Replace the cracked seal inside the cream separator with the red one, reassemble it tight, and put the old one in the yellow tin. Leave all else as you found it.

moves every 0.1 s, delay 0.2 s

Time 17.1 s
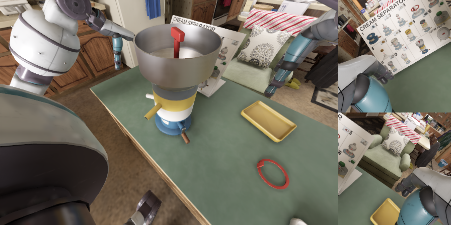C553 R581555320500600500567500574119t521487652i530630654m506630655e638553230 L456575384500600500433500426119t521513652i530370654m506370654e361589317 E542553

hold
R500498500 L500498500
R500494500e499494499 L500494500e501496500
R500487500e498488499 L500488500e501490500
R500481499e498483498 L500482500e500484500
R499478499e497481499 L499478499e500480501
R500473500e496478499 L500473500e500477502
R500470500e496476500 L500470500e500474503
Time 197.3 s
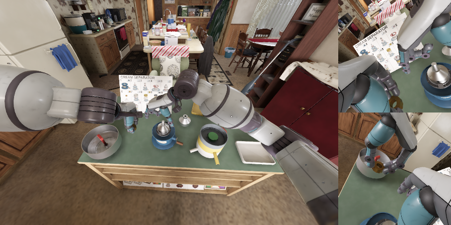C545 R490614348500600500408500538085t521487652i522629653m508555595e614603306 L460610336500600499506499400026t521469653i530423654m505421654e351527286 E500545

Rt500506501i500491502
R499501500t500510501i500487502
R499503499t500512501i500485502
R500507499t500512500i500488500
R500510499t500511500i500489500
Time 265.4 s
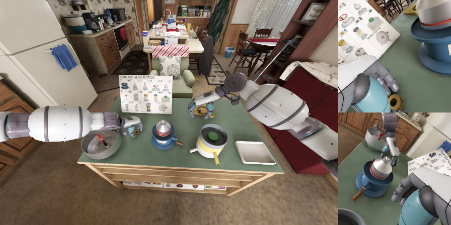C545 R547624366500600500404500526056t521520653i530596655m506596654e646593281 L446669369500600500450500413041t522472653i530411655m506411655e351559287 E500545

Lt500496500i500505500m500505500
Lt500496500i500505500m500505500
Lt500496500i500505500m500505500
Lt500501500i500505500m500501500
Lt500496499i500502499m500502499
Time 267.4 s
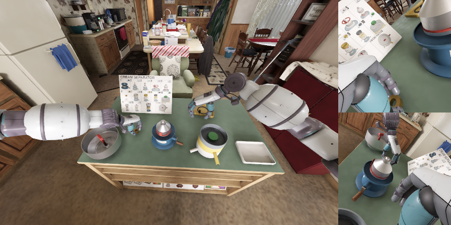C545 R547624366500600500404500526056t521520653i530596655m506596654e646593281 L446664369500600500450500413026t522466653i530421654m506418655e351556286 E500545

L501498500
hold
hold
hold
L500497500500499500500
L501493500500498500500
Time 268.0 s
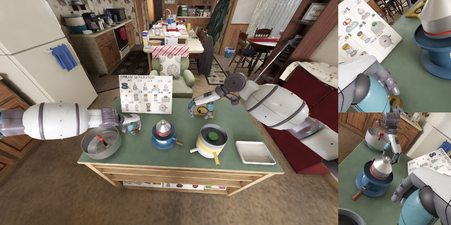C545 R547624366500600500404500526056t521520653i530596655m506596654e646593281 L447663369500600500450500413026t522466653i530421654m506418655e351556286 E500545

L503485499500496500500e499493499
L504478498500495500500
L505471499500493500500
L506469498500492500500
L507466499500492501500
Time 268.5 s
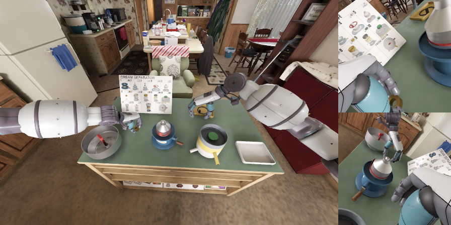C545 R547625367500600500404500526056t521520653i530596655m506596654e645593281 L448656368500600500457500410026t522466653i530421654m506418655e350554285 E500545

L507468498500492501500e500488501
L507469498500492500500e501488502
L507469499500491500500e501489503
L510471497499489500500e503492506
L513473496500488500500e507493510
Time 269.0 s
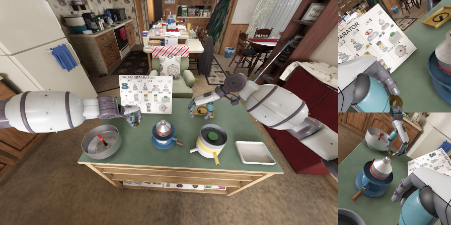C545 R547625366500600500404500526056t521520653i530596655m506596654e645593281 L451640368500600500470501404026t522466653i530421654m506418655e349549285 E500545

L517477495500486500500
L520481494500484501500
L522481495500483501500
L523481496500482501500
L523480497500482501500
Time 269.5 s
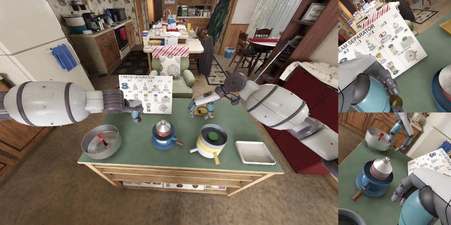C545 R547625366500600500404500526056t521520653i530596655m506596654e646593281 L460628365500600501495501400026t522466653i530421654m506418655e354546292 E500545

L524481495499483501500e527492530
L523481495500483500500e529490530
L523483495500482500500
L522489494499482501500
L522490495499483501500
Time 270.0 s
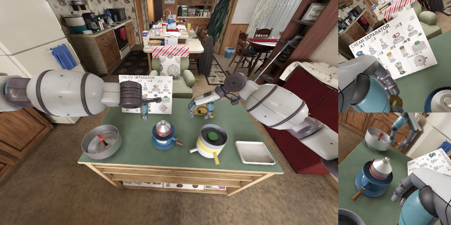C545 R547625366500600500403500526056t521520653i530596655m506596654e645593281 L470619363501600501526500403026t522466653i530421654m506418655e367543306 E500545

L522495495499483501500
L523499495500482501500
L525501495500482501500e540502527
L526502495500483501500e542494526
L525500497499483501500e542484524
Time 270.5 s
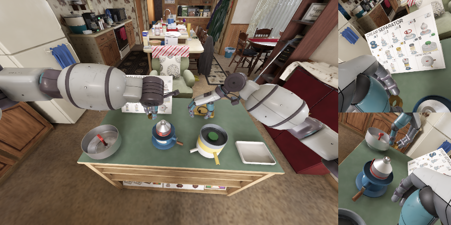C545 R547625366500600500403500526056t521520653i530596655m506596654e646593281 L481616360500600500554500416026t522466653i530421654m506418655e384545319 E500545

L523501497499484501500e541482522
L520502499500486500500e536480517
L517505499500490500500e531481513
L512507499500493500500e524486509
L509508497499496500500e518491507
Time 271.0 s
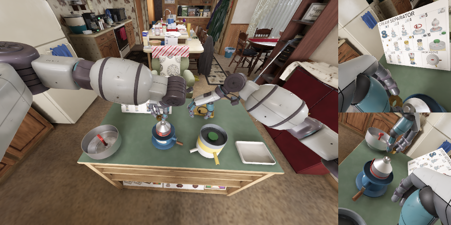C545 R547625366500600500404500526056t521520653i530596655m506596654e645593281 L492618359500600501574500432026t522466653i530421654m506418655e402536329 E500545

Re501498500 L506506498500497500500e512491504
L503504500e509490502
hold
hold
hold
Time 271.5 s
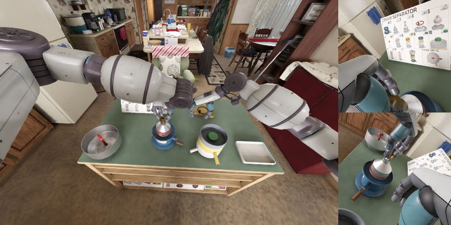C545 R547625367500600500404500526056t521520653i530596655m506596654e646593281 L495621358500600501577501436026t522466653i530421654m506418655e408532331 E500545

hold
hold
L500500500
L500501501500500501500
L500501501500500502500
L501501501500500503500
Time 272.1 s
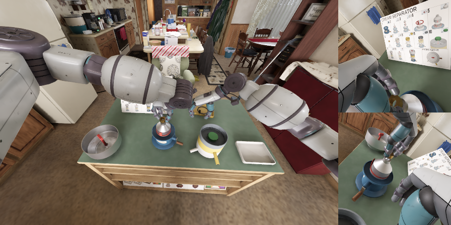C545 R547625366500600500404500526056t521520653i530596655m506596654e646593281 L495621359500600500577501436026t522466653i530421654m506418655e408532331 E500545

L501501501500500504500e511493503
L501501501500500504500e513488503
Le512485502
L500500501500500502500e509487501
L500500501e506491500
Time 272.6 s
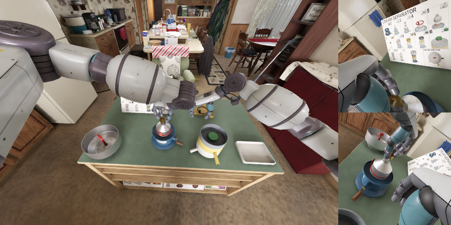C545 R547624366500600500403500526056t521520653i530596655m506596654e646593281 L495621359494600500577505436026t522466653i530421654m506418655e413528332 E500545

hold
hold
hold
hold
hold
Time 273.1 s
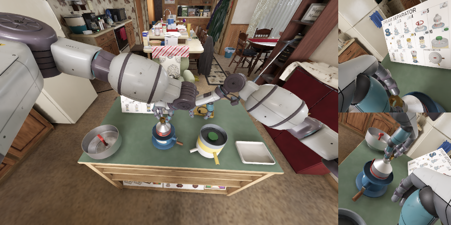C545 R547625367500600500404500526056t521520653i530596655m506596654e646593281 L495622359493600500576506436026t522466653i530421654m506418655e415527332 E500545

hold
L500501499
L501501499500500499500
L501502500
L501502501
L500504500
L500503500
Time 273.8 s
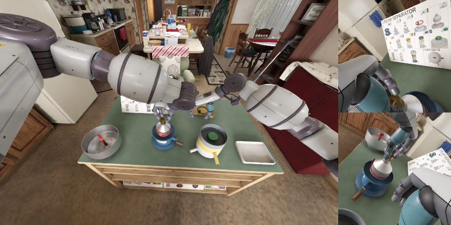C545 R547625367500600500404500526056t521520653i530596655m506596654e646593281 L495622359494600501576505436026t522466653i530421654m506418655e414527332 E500545

L500503500
hold
hold
hold
L500501500500504500500
L500501499500508500500
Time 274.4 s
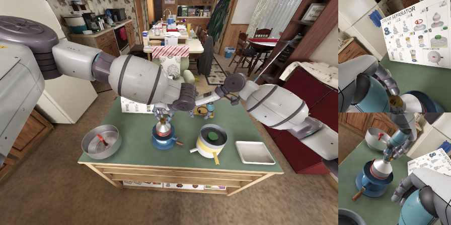C545 R547625367500600500404500526056t521520653i530596655m506596654e646593281 L495624360494600500576505436025t522465653i530421654m506418655e415528332 E500545

L500501499501514500500
L501501499501517500500e489492495
L501501499500519500500e487491494
L500501499500520500500e485491493
L500501499500520500500e483494493
